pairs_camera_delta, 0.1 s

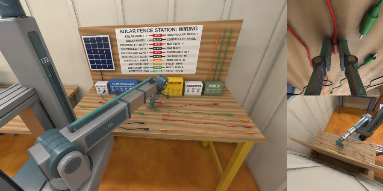R 53 77 1074, -32 79 52, 0 55 -84, 12. Base. Camera 673, -5 -84 -54

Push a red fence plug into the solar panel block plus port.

position x=-2 y=-6 z=-4 rotation rx=+0.0 ry=+0.8 rz=+0.6 grip=-12
